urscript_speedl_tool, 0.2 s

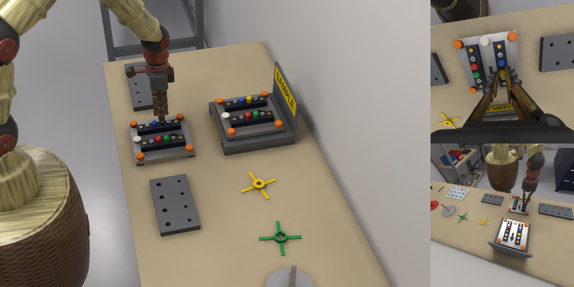R -168 1208 1391, 0 100 1, -14 -1 99, 16. Base. Camera 1298, 0 69 72, 100 0 0

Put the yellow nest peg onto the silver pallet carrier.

speedl(in_tool([-0.003, 0.003, 0.002, 0.02, -0.04, 0.01]), a=5)
rq_move(255)
set_base([0.000, 0.000, 0.00])
